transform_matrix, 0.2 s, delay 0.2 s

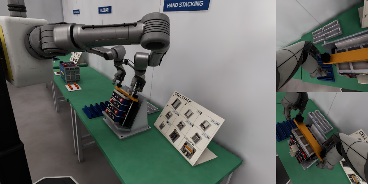R 505 -304 289, -40 11 -91, 91 18 -38, 30, tips 13 19 134, 17 84 135, 7 47 80, -11 43 71. L 564 -105 288, -40 12 -91, -91 -18 37, 31, tips 13 -19 134, 15 -86 136, 7 -47 80, -11 -44 72. Base. Camera -229 -896 682, 74 56 -38, 62 -78 7
right matrix: -0.123 0.908 -0.400 0.505 0.977 0.181 0.111 -0.304 0.173 -0.377 -0.910 0.289; gripper: 0.030; thumb: 0.013 0.019 0.134; index: 0.017 0.084 0.135; middle: 0.007 0.047 0.080; ring: -0.011 0.043 0.071
left matrix: 0.117 -0.910 -0.397 0.564 -0.977 -0.178 0.121 -0.105 -0.181 0.374 -0.910 0.288; gripper: 0.031; thumb: 0.013 -0.019 0.134; index: 0.015 -0.086 0.136; middle: 0.007 -0.047 0.080; ring: -0.011 -0.044 0.072
base: 0.000 0.000 0.000

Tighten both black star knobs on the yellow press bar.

right matrix: -0.159 0.903 -0.398 0.516 0.968 0.221 0.116 -0.319 0.193 -0.367 -0.910 0.281; gripper: 0.029; index: 0.016 0.082 0.135
left matrix: 0.150 -0.907 -0.392 0.575 -0.970 -0.213 0.120 -0.120 -0.193 0.362 -0.912 0.282; gripper: 0.030; index: 0.016 -0.083 0.135; middle: 0.006 -0.047 0.080; ring: -0.011 -0.043 0.071
